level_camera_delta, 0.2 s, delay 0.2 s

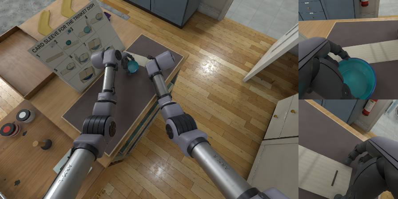R 75 701 502, -17 98 6, 44 2 90, 40, tips 15 8 122, 24 83 123, 5 44 73, -11 40 65, -27 38 59. L -111 678 476, 42 91 -9, -10 -5 -99, 60, tips 15 5 125, 25 -95 126, 5 -45 63, -12 -42 56, -27 -39 52. Base. Camera 727, 0 93 36, 100 0 0

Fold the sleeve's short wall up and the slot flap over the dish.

R499503497500500500481t501515498i499487497m500500496r500500496l500500497 L500500499500500500485t501487502i499512501m500500500r500499499l500499499 B500500500
